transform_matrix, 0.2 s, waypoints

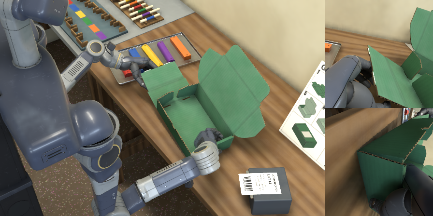R 516 -142 25, 74 1 -67, -4 100 -3, 3, tips 19 39 123, 23 59 125, 5 54 124, -12 51 119, -27 54 109. L 483 197 82, 10 -83 -55, -99 -6 -8, 40, tips 15 -19 124, 21 -75 125, 4 -75 125, -12 -75 122, -27 -77 110. Base. Camera -173 -942 1259, 37 61 -70, 84 -54 -3
right matrix: -0.667 -0.035 0.744 0.516 -0.046 0.999 0.006 -0.142 -0.744 -0.030 -0.668 0.025; gripper: 0.003; thumb: 0.019 0.039 0.123; index: 0.023 0.059 0.125; middle: 0.005 0.054 0.124; ring: -0.012 0.051 0.119; little: -0.027 0.054 0.109
left matrix: -0.035 -0.995 0.097 0.483 -0.553 -0.061 -0.831 0.197 0.832 -0.083 -0.548 0.082; gripper: 0.040; thumb: 0.015 -0.019 0.124; index: 0.021 -0.075 0.125; middle: 0.004 -0.075 0.125; ring: -0.012 -0.075 0.122; little: -0.027 -0.077 0.110
base: 0.000 0.000 0.000

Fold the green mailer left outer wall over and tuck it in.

right matrix: -0.667 -0.040 0.744 0.517 -0.050 0.999 0.008 -0.142 -0.743 -0.032 -0.668 0.025; gripper: 0.000; thumb: 0.019 0.038 0.123; index: 0.023 0.060 0.125; middle: 0.005 0.055 0.124; ring: -0.012 0.052 0.119
left matrix: -0.055 -0.995 0.079 0.491 -0.550 -0.035 -0.835 0.197 0.834 -0.090 -0.545 0.084; middle: 0.004 -0.074 0.126
